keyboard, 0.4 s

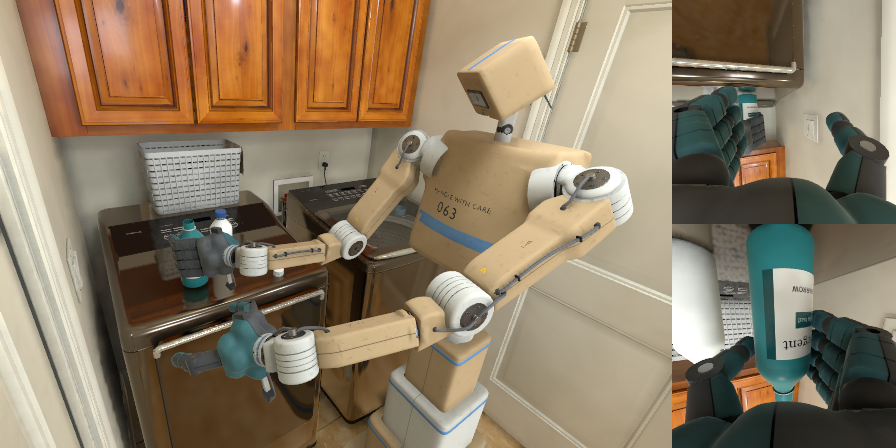R -402 511 904, -83 19 52, -53 1 -85, 71, tips 0 -52 180, 43 45 184, 14 45 184, -14 45 184, -43 45 184. L -229 561 580, -73 42 54, -60 -2 -80, 127, tips 0 78 181, 43 -75 184, 14 -75 184, -14 -75 184, -43 -75 184. Camera 648, 3 41 91, 100 -7 0

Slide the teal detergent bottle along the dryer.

R> f8 w1 x15
